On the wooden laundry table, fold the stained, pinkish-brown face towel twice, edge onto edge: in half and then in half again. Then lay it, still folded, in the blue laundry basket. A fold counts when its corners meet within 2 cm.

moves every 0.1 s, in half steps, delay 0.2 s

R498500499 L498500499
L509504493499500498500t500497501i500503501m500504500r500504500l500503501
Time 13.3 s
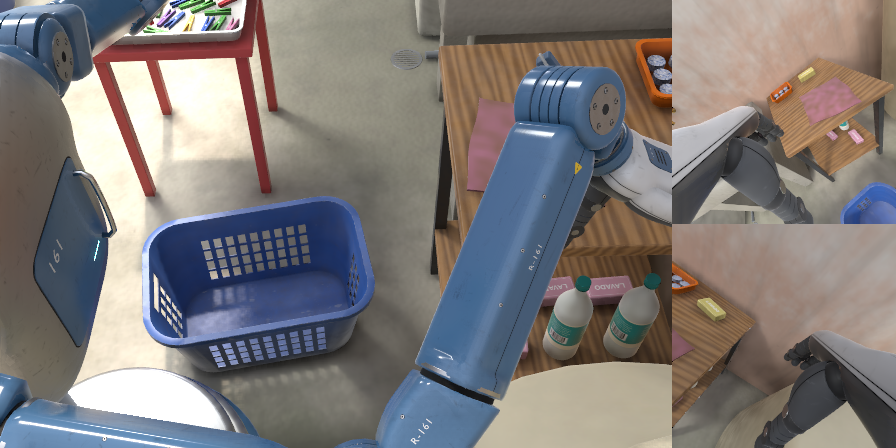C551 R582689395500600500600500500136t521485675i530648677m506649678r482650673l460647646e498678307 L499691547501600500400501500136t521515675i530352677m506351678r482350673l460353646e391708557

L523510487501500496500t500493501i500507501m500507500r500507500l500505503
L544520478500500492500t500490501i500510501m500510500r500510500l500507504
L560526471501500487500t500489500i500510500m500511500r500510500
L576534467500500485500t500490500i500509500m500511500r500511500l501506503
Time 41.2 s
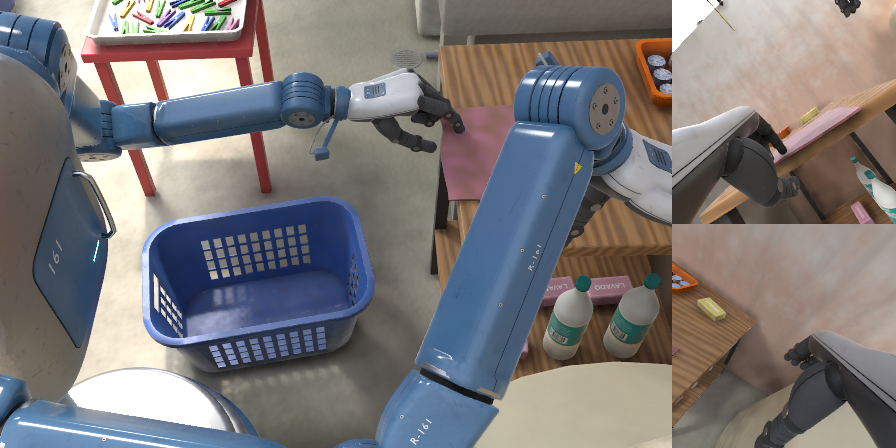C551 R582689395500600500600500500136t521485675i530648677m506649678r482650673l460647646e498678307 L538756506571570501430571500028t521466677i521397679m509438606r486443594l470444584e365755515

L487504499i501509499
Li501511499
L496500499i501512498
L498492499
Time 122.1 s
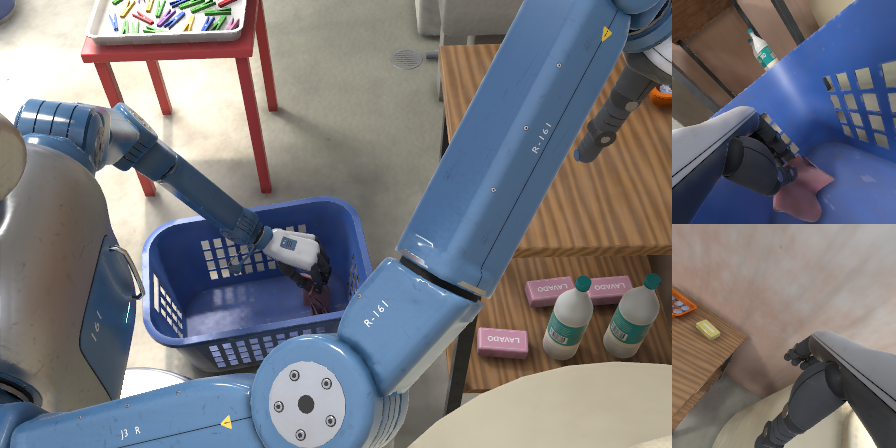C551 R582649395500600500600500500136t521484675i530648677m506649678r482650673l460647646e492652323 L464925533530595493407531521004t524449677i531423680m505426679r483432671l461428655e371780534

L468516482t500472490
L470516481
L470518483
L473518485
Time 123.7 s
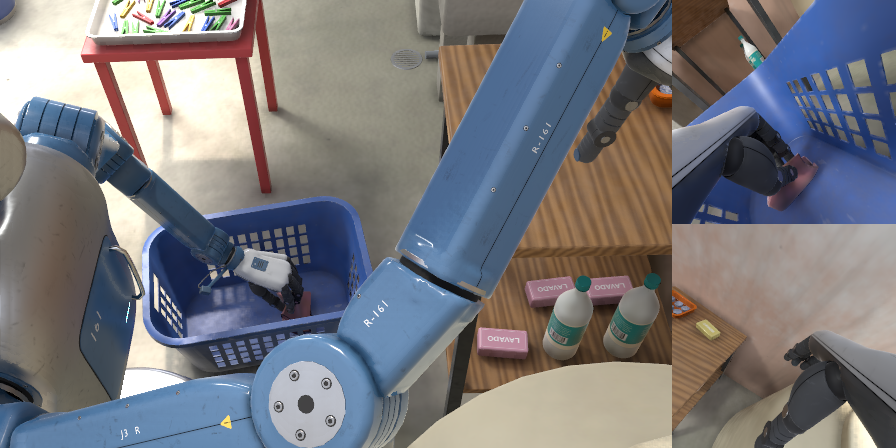C551 R582649395500600500600500500136t521484675i530648677m506649678r482650673l460647646e492652323 L445931522530595493407530522004t525449677i531423680m505426679r483432671l461428655e358783529

hold
hold
hold
hold
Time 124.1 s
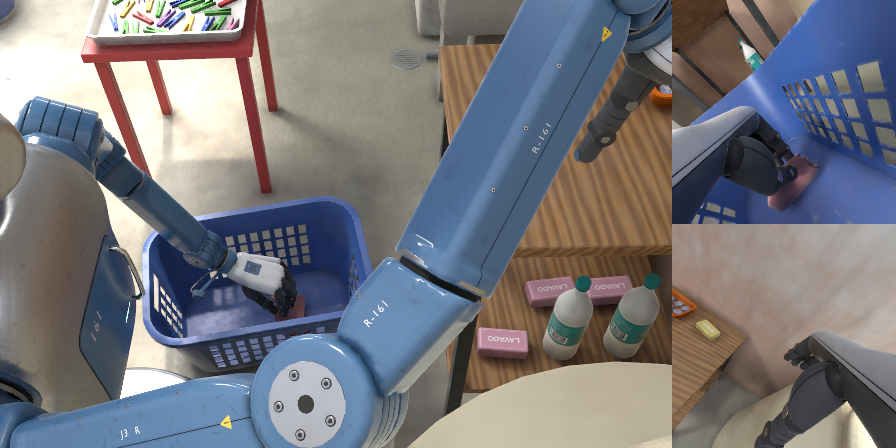C551 R582649395500600500600500500136t521484675i530648677m506649678r482650673l460647646e492652323 L442930519530595493407531522004t525449677i531423680m505426679r483432671l461428655e354782528

hold
L499502498
L493510496
L485520492
L481526491
L481530491
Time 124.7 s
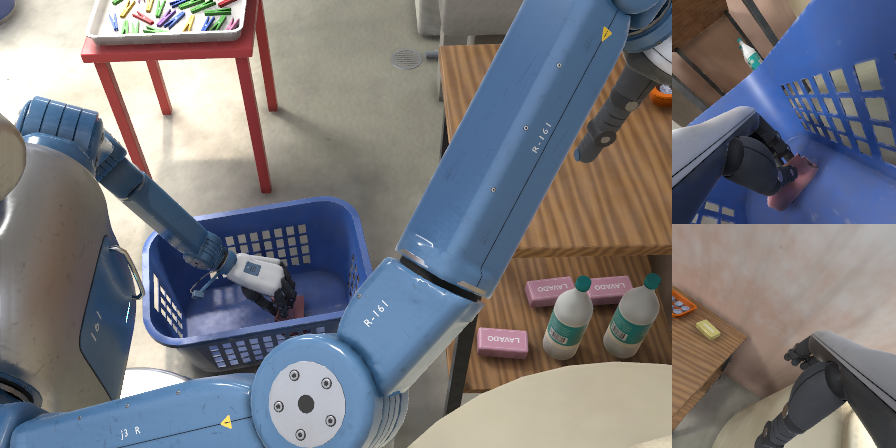C551 R582649395500600500600500500136t521484675i530648677m506649678r482650673l460647646e492652323 L441931519530595493407531522004t525449677i531423680m505426679r483432671l461428655e355782527

L481532491
L480532489
L481532491
L483532490
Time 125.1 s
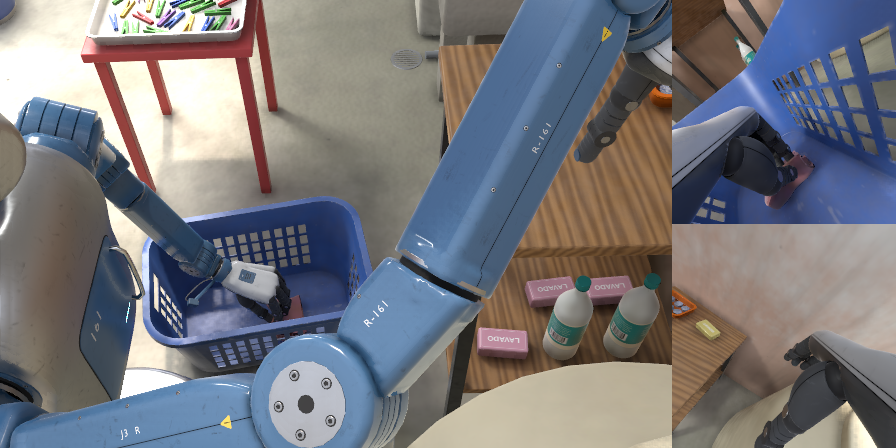C551 R582649395500600500600500500136t521484675i530648677m506649678r482650673l460647646e492652323 L437938517530595493407531522004t525449677i531423680m505426679r483432671l461428655e356787523

L484530494
L486526494
L490518494
hold
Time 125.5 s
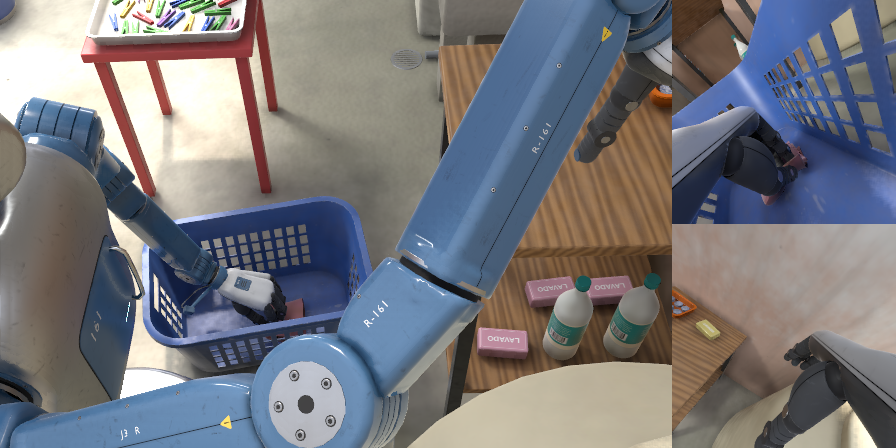C551 R582649395500600500600500500136t521484675i530648677m506649678r482650673l460647646e492652323 L434943515530595493408531522004t525450677i531423680m505426679r483432671l461428655e358791518

hold
L507494502501494502500
R498500499 L516482506501490502500
L525472510499488502500
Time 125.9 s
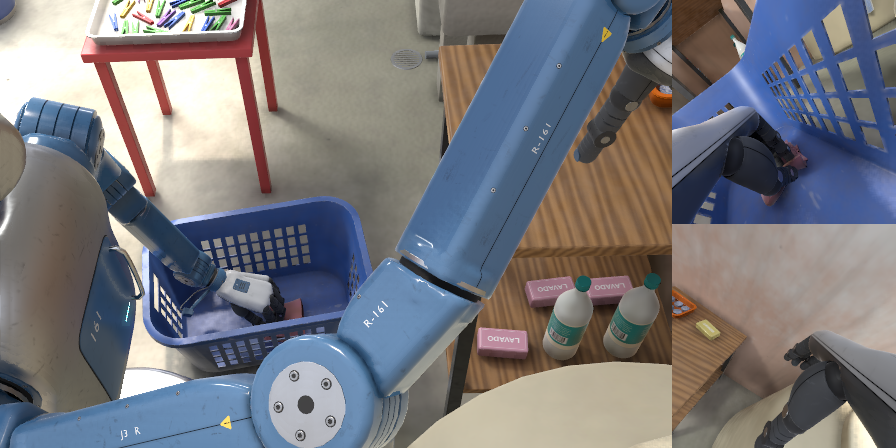C551 R582649395500600500600500500136t521484675i530648677m506649678r482650673l460647646e492652323 L433944515531595494408531522005t525450677i531423680m505426679r483432671l461428655e359793516

L532466512499486502500
L533464516501484502500
L535464513499484498500
L536466511501484498500
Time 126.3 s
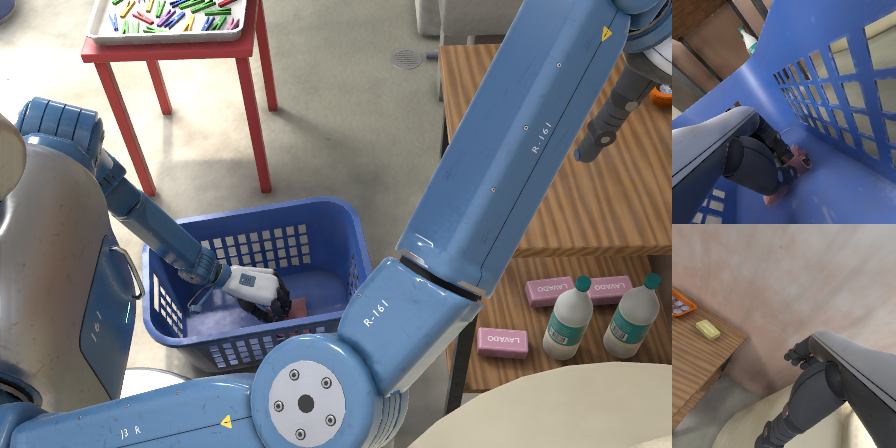C551 R582649395500600500600500500136t521484675i530648677m506649678r482650673l460647646e492652323 L439938517529596496405530513004t524449677i531423680m505426679r483431671l461428655e354789519

L536468511501484498500
L536468511501484498500
L536470511501486498500
L533472507500486500500
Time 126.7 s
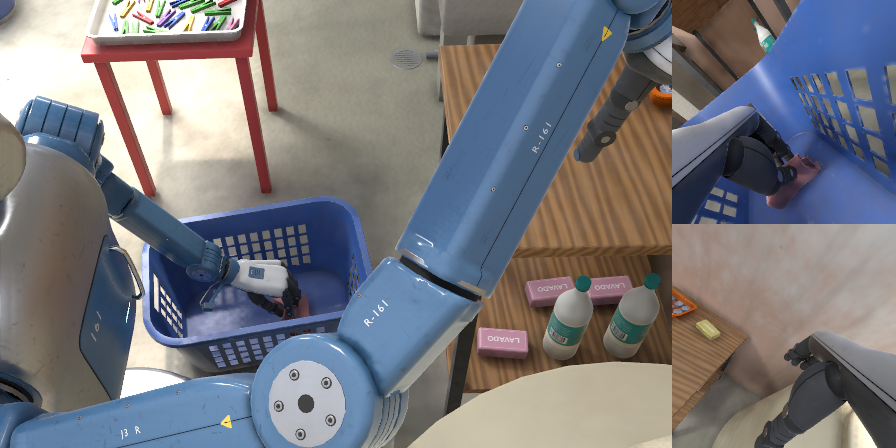C551 R582649395500600500600500500136t521484675i530648677m506649678r482650673l460647646e492652323 L446932520530595499405530502004t524449677i531423680m505426679r483432671l460428655e348787519

L527476509500488500500
L516484506
hold
hold
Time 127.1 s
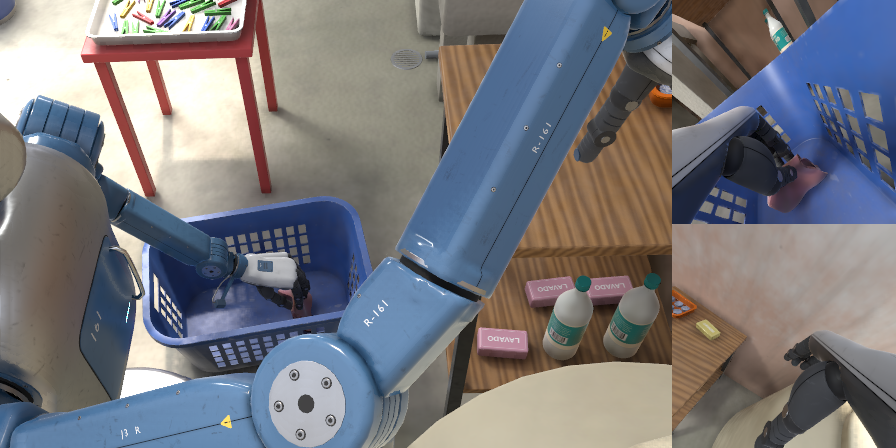C551 R582649395500600500600500500136t521484675i530648677m506649678r482650673l460647646e492652323 L452926522529596501405529493004t523449677i531423680m505426679r483432671l460428655e343788515

hold
hold
hold
hold
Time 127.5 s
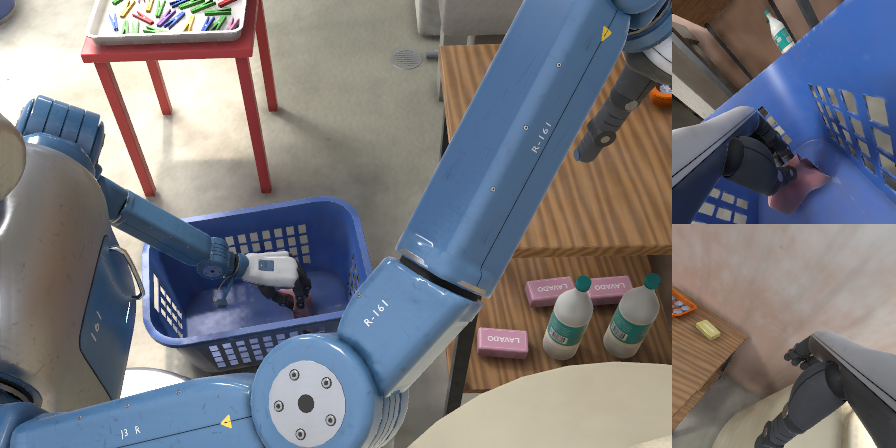C551 R582649395500600500600500500136t521484675i530648677m506649678r482650673l460647646e492652323 L453926522530595502405530493004t523449677i531423680m505426679r483432671l461428655e343788514

hold
L487504497502498499500e495500497
L476510494e490500494
L467520493e492502494
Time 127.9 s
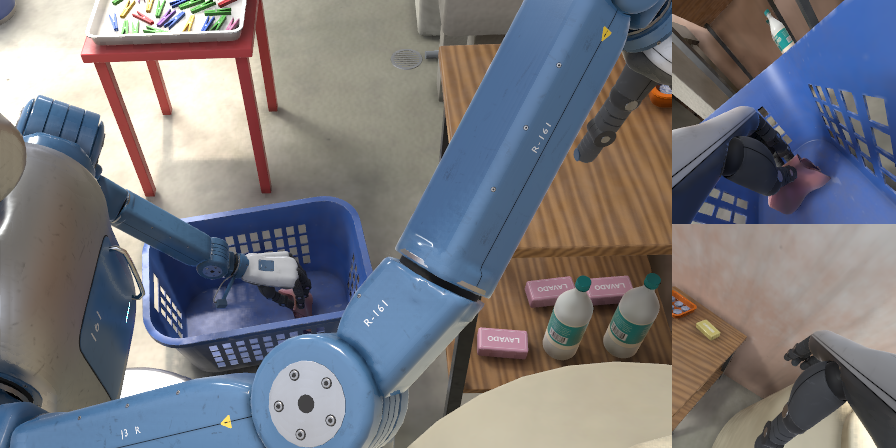C551 R582649395500600500600500500136t521484675i530648677m506649678r482650673l460647646e492652323 L453926522530595502405530493004t523449677i531423680m505426679r483432671l461428655e343788514

L468524496e500504494
L468528496501500502500e505504495
L470528496e507504496
L470528496501502502500e507506496
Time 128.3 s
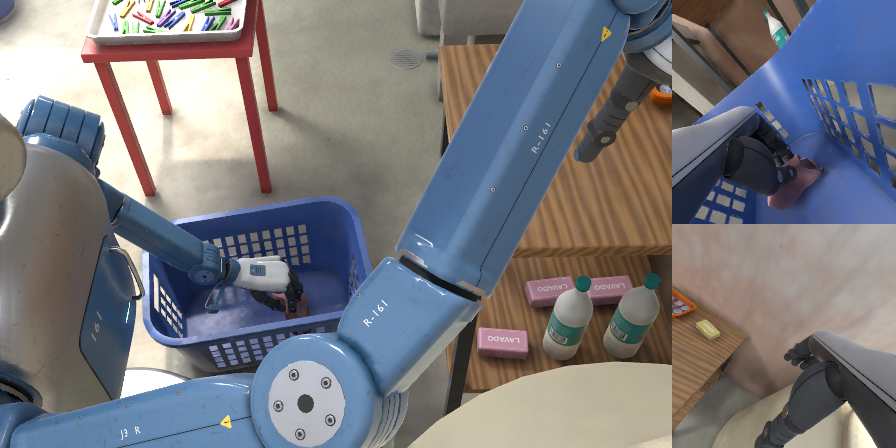C551 R582649395500600500600500500136t521484675i530648677m506649678r482650673l460647646e492652323 L447930521530595503405530493004t523449677i531423680m505426679r483432671l460428655e342788513

L470528498
L470528496499502502500
L470528496
L468526496
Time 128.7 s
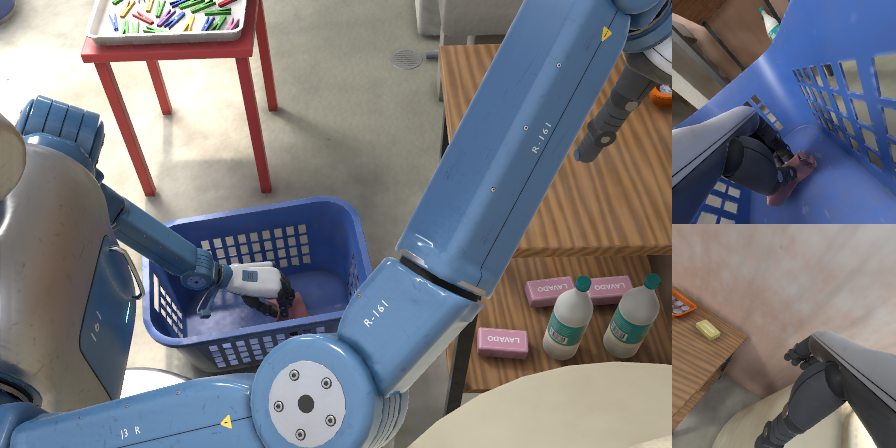C551 R582649395500600500600500500136t521484675i530648677m506649678r482650673l460647646e492652323 L440935520529596503405530494004t523449677i531423680m505426679r483432671l460428655e343790512

L470526496501502502500
L470524496
L475520499501500502500
L481512497
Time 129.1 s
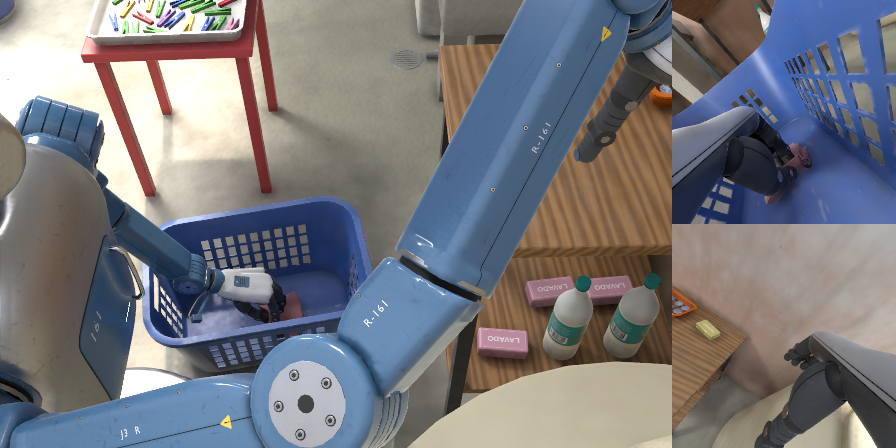C551 R582649395500600500600500500136t521484675i530648677m506649678r482650673l460647646e492652323 L434941520528596502404529495004t523449677i531423680m505426679r483431671l461428655e345791511

hold
L498502501
hold
Lt501472490i497519493l500499500
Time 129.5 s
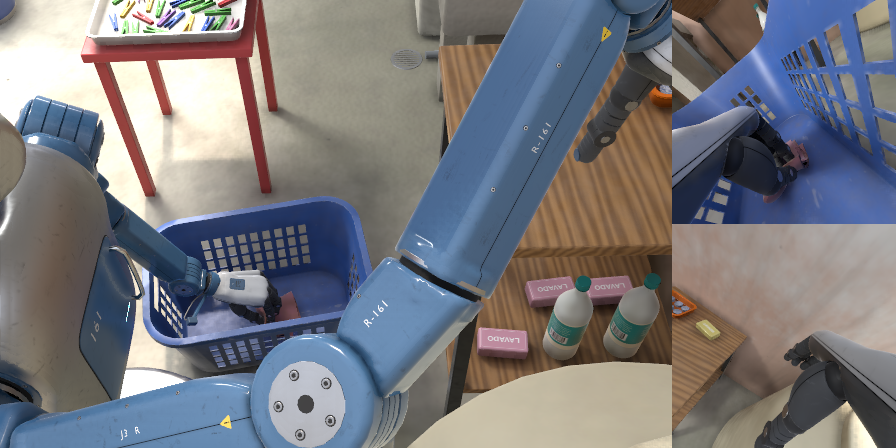C551 R582649395500600500600500500136t521484675i530648677m506649678r482650673l460647646e492652323 L431943519528596502404528495004t523450677i531423680m505426679r483431671l461428655e346792510

L498502501t500483494i498508496m501500497r499491502l499491501
L496504501499500504500t499506499i499488500m501488500r499477502l498480502
L494502502t499521500i500480499m501475500r500471502l500470500
L496500501500500506500t498525501i500477499m500477500r500472500
L494500500t499520500i500484498m500485498r500484499l502488499
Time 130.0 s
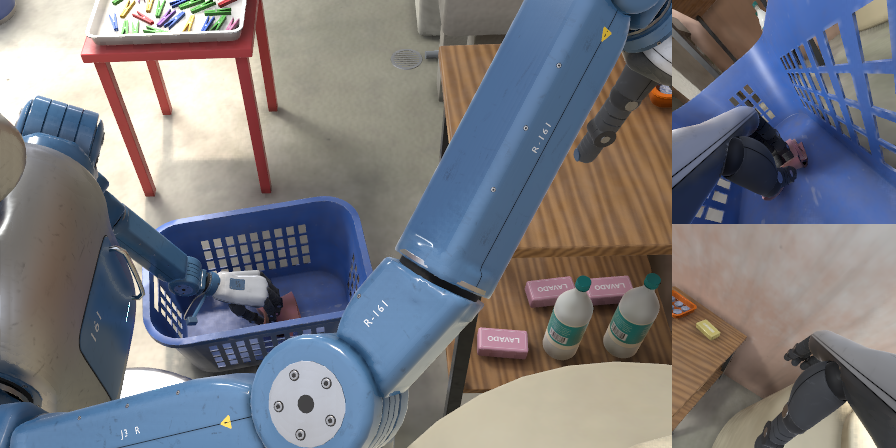C551 R582649395500600500600500500136t521484675i530648677m506649678r482650673l460647646e492652323 L431943519526596502404527495013t523451676i530416679m506418678r482416673l459413657e346792510

L496498499499500504500t500507500i500490499m500491499r500492499l501492499
L494500500499500504500t500501500
L496498499499500504500t500498500
L493500498502500506500l500499500
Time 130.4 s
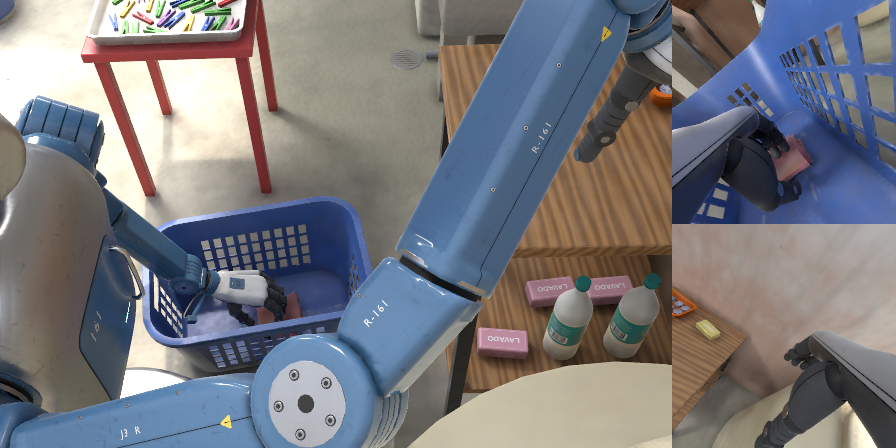C551 R582649395500600500600500500136t521484675i530648677m506649678r482650673l460647646e492652323 L429943519523597501403523495057t521474677i530396678m506396678r482395672l461393655e345791511

L494500500502500506500t500499500
L494500500499500504500
L496498501499500504500
L496498499499500504500
